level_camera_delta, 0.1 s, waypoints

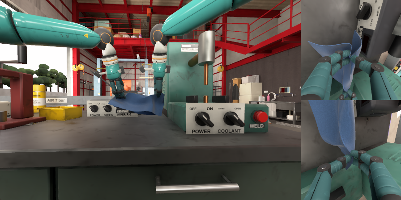R 38 -20 484, 2 86 50, 4 -50 86, 0, tips 0 -7 143, 12 6 145, -12 7 145. L -137 -14 489, 15 86 49, -3 -49 87, 0, tips 0 7 143, 12 -8 145, -12 -10 146. Camera 930, 0 2 100, 100 0 0

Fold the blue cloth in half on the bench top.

R500500500499500500500t500516492i500487494m500488495 L499500500t500484492i500514494m500515493
